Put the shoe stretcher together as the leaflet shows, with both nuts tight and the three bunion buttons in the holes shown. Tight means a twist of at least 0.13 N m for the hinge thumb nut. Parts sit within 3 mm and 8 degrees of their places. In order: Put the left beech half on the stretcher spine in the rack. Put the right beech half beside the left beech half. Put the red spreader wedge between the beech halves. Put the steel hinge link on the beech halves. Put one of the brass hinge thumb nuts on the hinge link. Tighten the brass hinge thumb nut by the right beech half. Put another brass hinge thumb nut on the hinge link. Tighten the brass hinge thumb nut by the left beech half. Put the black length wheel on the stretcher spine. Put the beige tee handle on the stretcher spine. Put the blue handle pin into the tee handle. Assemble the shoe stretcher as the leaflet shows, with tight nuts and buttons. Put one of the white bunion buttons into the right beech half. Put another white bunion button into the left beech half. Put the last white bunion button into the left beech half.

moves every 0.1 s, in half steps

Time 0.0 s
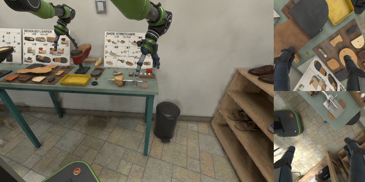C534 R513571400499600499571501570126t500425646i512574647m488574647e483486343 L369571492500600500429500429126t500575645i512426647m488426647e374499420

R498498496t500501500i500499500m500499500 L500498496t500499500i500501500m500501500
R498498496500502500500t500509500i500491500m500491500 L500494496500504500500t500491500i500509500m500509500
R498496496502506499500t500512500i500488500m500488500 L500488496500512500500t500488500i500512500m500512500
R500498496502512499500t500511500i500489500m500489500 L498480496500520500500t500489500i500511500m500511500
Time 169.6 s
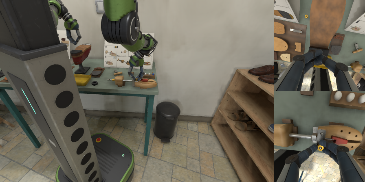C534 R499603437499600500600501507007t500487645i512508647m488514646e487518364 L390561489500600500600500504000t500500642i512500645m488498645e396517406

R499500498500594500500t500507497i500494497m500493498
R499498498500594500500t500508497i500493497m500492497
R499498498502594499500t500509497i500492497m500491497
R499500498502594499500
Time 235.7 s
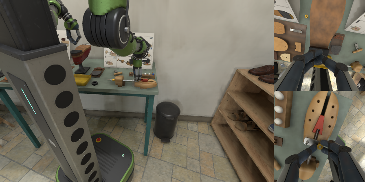C534 R500603438500600501533501406010t500485645i512512647m488512647e480516345 L390561489500600500600500504000t500500642i512500645m488498645e396517406

Rt500497500i500503500m500503500
R501500497t500497500i500503500m500503500
Ri500503500
Rt500500499i500502500
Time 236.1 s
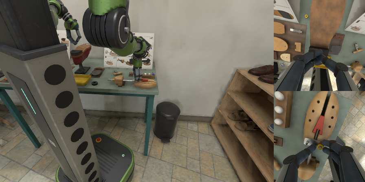C534 R500603438500600501533501406016t500482645i512515647m488515647e480516345 L390561489500600500600500504000t500500642i512500645m488498645e396517406

R499500498500498500500t500500499i500502500m500502499
R499500498500478500500t500499500
R499500498500456500500
R499500498500438500500t500499501i500501500
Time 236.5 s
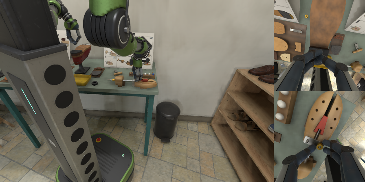C534 R500603438500600501548501412018t500482645i512517647m488517646e480516346 L390561489500600500600500504000t500500642i512500645m488498645e396517406

R497500499500432500500
R498498501501430502500
R497500499501430502500
R499498498500430500500
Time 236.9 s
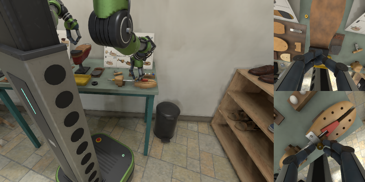C534 R500603438500600501581501441019t500482645i512517647m488517646e481517352 L390561489500600500600500504000t500500642i512500645m488498645e396517406

R498498496500430500500
R499498498498430501500
R499500498498430501500
R501500497498430501500
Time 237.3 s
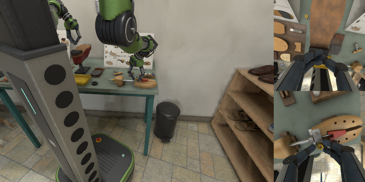C534 R499603437499600501598501481019t500482645i512517647m488517646e484518358 L390561489500600500600500504000t500500642i512500645m488498645e396517406

R498500496500430500500
R500498496500432500500
R500498496500432500500
R501498497498432501500
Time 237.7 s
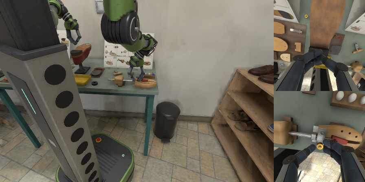C534 R499603436499600501597501524019t500482645i512517647m488517646e487518364 L390561489500600500600500504000t500500642i512500645m488498645e396517406

R499498498498432501500
R499498498498452501500
hold
hold
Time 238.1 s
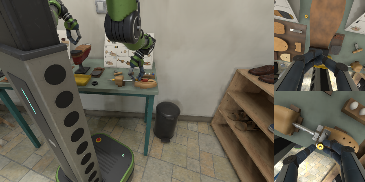C534 R499603436498600500587502548019t500482645i512517647m488517646e488518368 L390561489500600500600500504000t500500642i512500645m488498645e396517406

hold
Rt500503500i500497500m500497500
Rt500505500i500495500m500496500
Rm500496500
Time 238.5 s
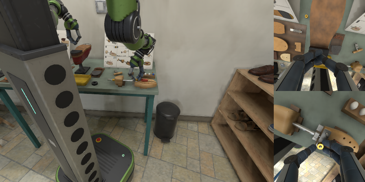C534 R499603436498600500588502548013t500485645i512515647m488515646e488518369 L390561489500600500600500504000t500500642i512500645m488498645e396517406

Rt500505500i500495500m500496500
Rt500500501i500498500m500496500
Rt500499500i500500499m500495500
Rt500505498i500496499m500497499 Lt500492495i500507496m500507496
Rt500511495i500492497m500494497 Lt500494497i500505498m500504498
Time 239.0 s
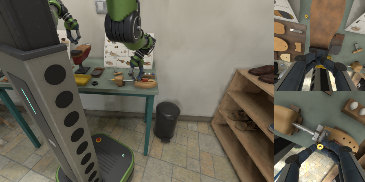C534 R499603436498600500588502548008t500487645i512512646m488511647e488518369 L390561489500600500600500504000t500495639i512505642m488504642e396517406

Rt500508497i500494498m500497498
Rt500508497i500494498m500496498 Li500505497
Rt500508497i500493497m500495498 Lt500496498i500503498m500502499
Rt500509497i500492497 Lt500497499i500502499m500501500
Rt500509496m500494497 Lt500496498i500503499m500502499
R500500500502512499500t500510496i500491497
R500500500502526499500 Lt500498499i500501499m500501500
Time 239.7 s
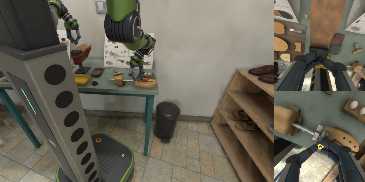C534 R499603436499600500589501545005t500488645i512511646m488510645e488518368 L390561489500600500600500504000t500496641i512504643m488503642e396517406

R500498500500536500500m500494498
R500498500500538500500t500511495i500490496m500493498
R500498500500540500500t500513494i500489495m500492497 Lt500497498i500503499m500502499
R500500500500540500500i500488495 Lt500496498
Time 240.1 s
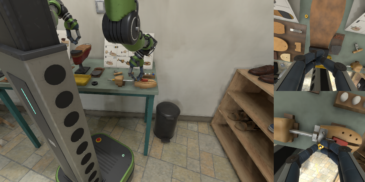C534 R499603436499600500597501522004t500489645i512511646m488509646e487518366 L390561489500600500600500504000t500496641i512504643m488503642e396517406

R500500500500540500500 Lm500503499
R500500500502540499500 Lm500502499
R500500500502540499500 Lt500498499i500501499m500501500
R502498499502540499500 Lt500499500i500501500m500499501
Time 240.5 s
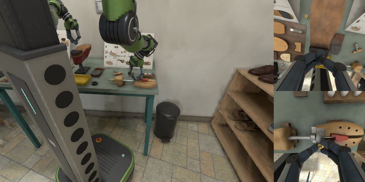C534 R499603437499600501600501498004t500489645i512511646m488509646e486518362 L390561489500600500600500504000t500496641i512504643m488503643e396517406

R502498499500540500500
R502500499500540500500 Lt500499499m500500501
R500500500500540500500 Lt500503502i500497502m500497502
R500500500500540500500 Lt500505502i500496502m500496502
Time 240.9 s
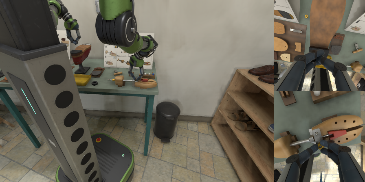C534 R499603437499600500596501473004t500489645i512511646m488509646e484518359 L390561489500600500600500504000t500496641i512504643m488503643e396517406

R499500498500540500500 Lt500503502i500497502m500496502
R501500497502540499500 Lt500504502i500495502m500496502
R501500497502540499500 Lt500502501i500497501m500498501
R501500497500540500500 Lt500504502i500496502m500497501
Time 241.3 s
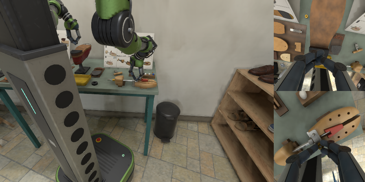C534 R499603437499600501587501450004t500489644i512511646m488510646e482518355 L390561489500600500600500504000t500497641i512504643m488501644e396517406

R501500497500540500500 Lt500502501i500497501m500499500
R502500499500540500500 Lt500501501i500498501
R502498499500540500500 Lt500501500i500499501m500501500
R500498500500540500500 Lt500499499i500500501
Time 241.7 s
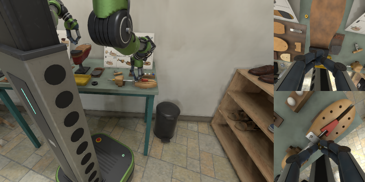C534 R500603438499600501572501430004t500489644i512510646m488511646e481517351 L390561489500600500600500504000t500497641i512504643m488501644e396517406

R499498498500540500500t500510496i500490496m500492497 Lt500501500i500499501m500500501
R499500498502540499500t500508497i500492496m500492497 Lt500499500m500500499
R499500498502540499500t500508497i500491496m500490496 Lt500501501i500498501m500499500
R499500498500540500500t500510496i500491495m500488495 Li500497501m500498500
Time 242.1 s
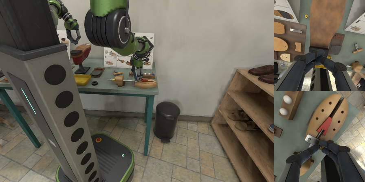C534 R500603438500600501552501415004t500490644i512509646m488512646e480517348 L390561489500600500600500504000t500497642i512504643m488501644e396517406

R499500498500540500500m500487495
R499502498500538500500 Li500498501
R499502498500526500500 Lt500499500i500500501m500501500
R499502498500514500500 Lt500499499i500501500m500502499
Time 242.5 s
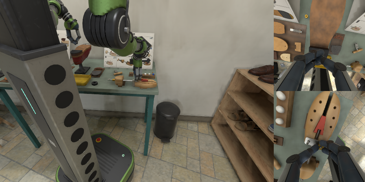C534 R500603438500600501534501406003t500491644i512508645m488513647e480516345 L390561489500600500600500504000t500496642i512503643m488501644e396517406

Lt500501500i500499500m500501500
Lt500506502i500495502m500496502
Ri500491496m500486494 Lt500499500i500499500m500501500
Lt500495497i500503499m500504498
hold
Lt500499500i500500501m500501500
Li500500501
Lt500500501i500499501m500500501
Lt500507503i500493503m500494502
Lt500509503i500492503m500494502
hold
Rt500508497m500485493 Lt500502501i500498501m500499500
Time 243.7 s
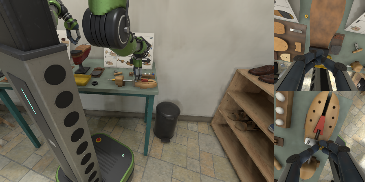C534 R500603438500600502533502405003t500491644i512508645m488512646e480516345 L390561489500600500600500504000t500496641i512503644m488502644e396517406

Lt500495498i500504498m500505498
Lt500493496i500505497m500506497
Lt500498499i500502499m500503499
Rt500503499i500494497m500489495 Lt500502501i500498501m500499501
Rt500500501i500498499m500492497 Lt500500501i500500501m500501500
Lm500501500
Lt500504502i500497502m500498501
Rt500503499 Lt500509504i500493503m500494503
Rt500504499m500491497
Rt500505498m500490496 Lm500494502
Rt500506498i500497498
Ri500496498m500489496 Lm500495502
Rt500507497m500488495
Rt500508497i500494498m500487495
hold
Rt500509497i500493497m500486494
hold
Rt500510496i500491496m500484493
R499500498500500500500
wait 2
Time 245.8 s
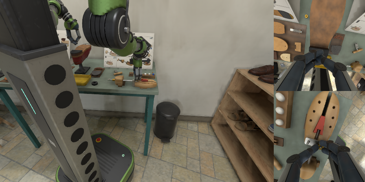C534 R500603438500600502532502405004t500489645i512508645m488512646e480516345 L390561489500600500600500504000t500497642i512502644m488501645e396517406

Rt500507497i500493497m500486495
R499500498t500503499i500497498m500490496
Rt500501500i500499499m500492497
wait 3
Rt500502499m500495498
Rt500501500i500499500m500499500
Rt500499500i500501500m500501500
Rt500497500i500503500m500503500
Rt500496500i500505500m500503500
Rt500494500i500508501m500505500
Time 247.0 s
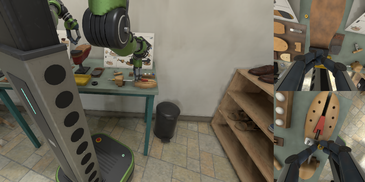C534 R500603438500600502532502405011t500485645i512510645m488516647e480516345 L390561489500600500600500504000t500497642i512502644m488501645e396517406

Rt500495500i500509501
Ri500509502m500502500
Ri500505501
Ri500502501m500499500
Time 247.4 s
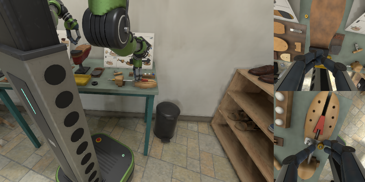C534 R500603438500600502532501405021t500481645i512519646m488519647e480516345 L390561489500600500600500504000t500497642i512502644m488501645e396517406

R499500498500492500500i500499500
R497500499499478498500i500499500
R497502497499464498500
R497502497499458498500
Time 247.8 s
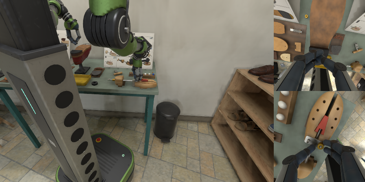C534 R500603438501600501546501411020t500481645i512518647m488518647e480516346 L390561489500600500600500504000t500497642i512502644m488501645e396517406

R499500498498456501500
R500498500500454500500
R499498498500454500500 Lt500500499i500500499m500500499
R498500496500456500500 Lt500495497i500504498m500504498
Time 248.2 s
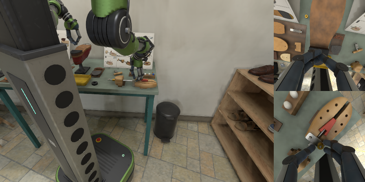C534 R500603438501600501569500428020t500481645i512518647m488518647e480517349 L390561489500600500600500504000t500503645i512498646m488497646e396517406

R499500498498456501500 Lt500490495i500507496m500507496
R501500497497456499500 Lt500482489i500514492m500515492
R499500498497456499500 Lt500484490i500513493m500513493
R499500498498456496500 Lt500488493i500510495m500510495
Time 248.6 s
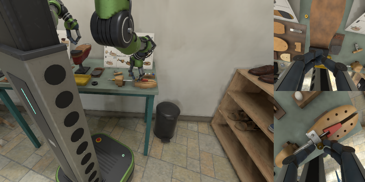C534 R499603437501600500586499449020t500481645i512518647m488518647e482518353 L390561489500600500600500504000t500498642i512501644m488501644e396517406

R499500498498456496500 Lt500488493i500511495m500510495
R499500498498456496500
R499500498498456496500 Lt500489494i500509496m500509496
R499500498498454496500 Lt500492496i500507497m500507497
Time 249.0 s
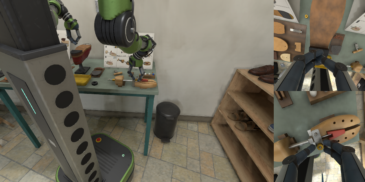C534 R499604437504600500597496475020t500481645i512518647m488518647e484518357 L390561489500600500600500504000t500498642i512501644m488501644e396517406

R498500496498454496500 Lt500493497i500505498m500505498
R499500498498456496500 Lt500496499i500503499m500503499
R498502496499456498500 Lt500498499i500501499m500501499
R498502496499456498500 Lt500503501i500498501m500497501
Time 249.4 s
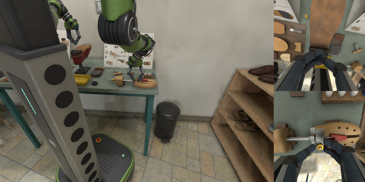C534 R499604437506600501600494503020t500481645i512518647m488518647e485518360 L390561489500600500600500504000t500499643i512500645m488500645e396517406

R498500496499462498500 Lt500505502i500496501m500496501
Lt500497498i500503498m500503498
Lt500493496i500506497m500506497
R499500498500498500500 Lt500490495i500509496m500509496
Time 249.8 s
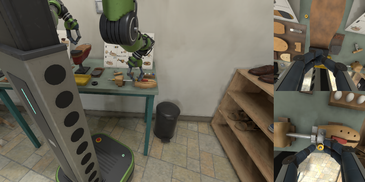C534 R499604436506600501599494516020t500481645i512518647m488518647e486518362 L390561489500600500600500504000t500497641i512502644m488501644e396517406

Lt500490494i500508496m500508496
Lt500499500i500501500m500501500
Lt500512506i500491504m500491504
hold
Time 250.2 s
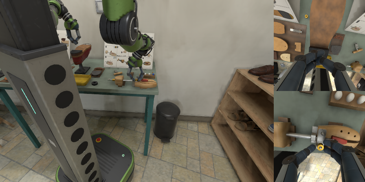C534 R499604436506600501598494516020t500481645i512518647m488518647e486518362 L390561489500600500600500504000t500496641i512503644m488503643e396517406

Li500491504
Lt500501500i500499500m500499500
R501498497 Lt500491495i500507497m500507497
Lt500486493i500511495m500511495
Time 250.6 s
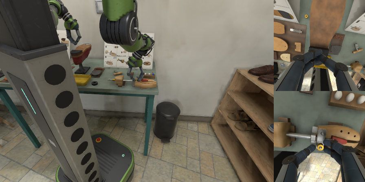C534 R499604436506600501598494516020t500481645i512518647m488518647e486518362 L390561489500600500600500504000t500500643i512500645m488500645e396517406

Lt500487493i500511495m500511495
Lt500497499i500503499m500503499
Lt500504502i500497501m500497501
Lt500506503i500495502m500495502
Lt500507503i500495502m500495502
Lt500501500i500499500m500499500
Lt500499499i500501499m500501499
Lt500498499i500502499m500502499
Lt500494496i500506497m500506497
Lt500493496i500506497m500506497
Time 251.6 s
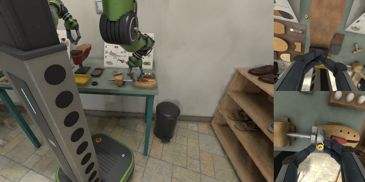C534 R499604436506600501598494516020t500481645i512518647m488518647e486518362 L390561489500600500600500504000t500498642i512502644m488502644e396517406

Lt500494497i500505498m500505498
Lt500494497i500505498
Lt500495497i500504498
Lt500498499i500501499m500501499
Lt500499500i500501500m500501500
Lt500498499i500502499m500502499
Lt500496498i500503499m500503499
Lt500501500i500499500m500499500
Lt500501500i500499500m500499500
Lt500499500i500500499m500501500
Lt500493497i500505498m500505498
Lt500492496i500507497m500507497
Rt500504500i500495500m500495500 Lt500499499i500501499m500501499
Lt500505502i500496501m500496501
Rt500504500i500495500m500494500 Li500497501m500497501
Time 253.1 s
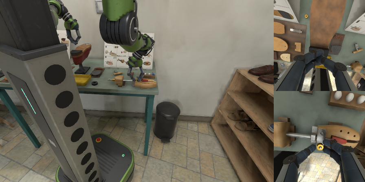C534 R499604436506600501598494516015t500484645i512517647m488515647e486518362 L390561489500600500600500504000t500497642i512502643m488502644e396517406

Rt500504501i500500499m500494500 Lt500496498i500503499m500503499
Rt500504500i500501499m500494499 Lt500488493i500509495m500509495
Rt500505500m500494500 Lt500489494i500508496m500509496
Rt500506499m500499499 Lt500499500i500501500m500501500
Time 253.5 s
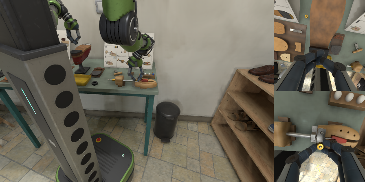C534 R499604436506600501599494516010t500487646i512517646m488511647e486518362 L390561489500600500600500504000t500492639i512506641m488505642e396517406

Lt500507504i500495503m500495503
Rt500506499 Lt500514507i500490505m500489505
Li500491504
Rt500505500 Lt500508504m500493503
